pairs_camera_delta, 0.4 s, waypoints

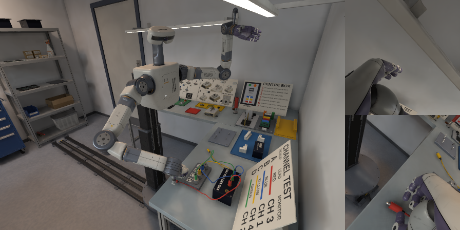R 22 351 891, -4 88 47, 41 -41 82, 11, tips 17 28 106, 18 66 108, 6 43 74, -10 40 66, -21 39 59. L 419 -461 906, -26 55 -79, -96 -21 17, 96, tips 15 12 123, 21 -106 124, 4 -106 125, -13 -107 122, -28 -104 102. Base. Camera 722, -6 -90 -43

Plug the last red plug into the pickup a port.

R: position x=+3 y=+22 z=+12 rotation rx=+0.4 ry=+0.6 rz=-0.1 grip=+1 thumb thumb_x=+0 thumb_y=+0 thumb_z=+0 index index_x=+0 index_y=+0 index_z=+0 middle middle_x=+0 middle_y=+0 middle_z=+0 ring ring_x=+0 ring_y=+0 ring_z=+0 little little_x=+0 little_y=+0 little_z=+0 | L: position x=+0 y=+0 z=+0 | base forward=+0 left=+0 turn_left=+0.0
